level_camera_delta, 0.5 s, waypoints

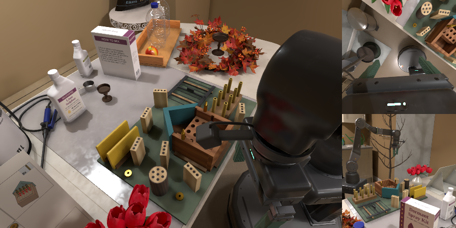R 126 344 152, 0 100 0, -7 0 100, 110. Camera 671, -2 73 69, 100 2 0

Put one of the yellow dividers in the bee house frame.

R481500516500493500460
